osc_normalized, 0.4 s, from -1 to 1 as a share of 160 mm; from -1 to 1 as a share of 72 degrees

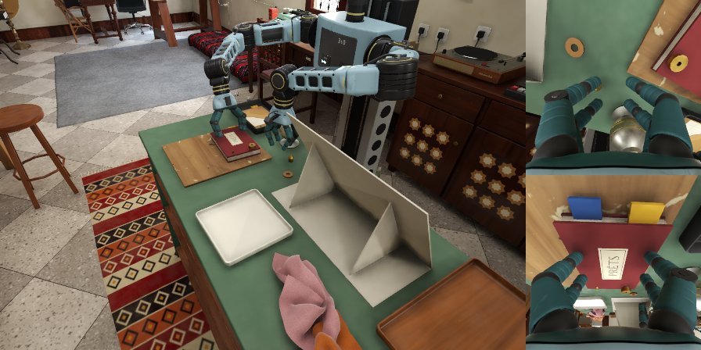R 538 -32 56, -1 40 -92, -100 -2 0, 81, tips 19 -48 131, 19 49 131, -19 48 132, -19 -48 131. L 431 151 75, 1 0 -100, 42 -91 1, 32, tips 18 24 131, 19 -24 131, -19 -24 131, -19 24 131. Base. Camera 891 888 621, -37 -69 -62, -88 47 0

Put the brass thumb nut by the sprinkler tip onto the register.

[0.000, 0.002, 0.000, 0.000, 0.000, 0.000, -0.47, 0.000, 0.000, 0.000, 0.000, 0.000, 0.000, 0.000, 0.000, 0.000, 0.000, 0.000, 0.000, -0.456, 0.235, -0.150, -0.002, -0.004, -0.033, 0.43, 0.000, 0.000, 0.000, 0.000, 0.000, 0.000, 0.000, 0.000, 0.000, 0.000, 0.000, 0.000, 0.000, 0.000, 0.000]
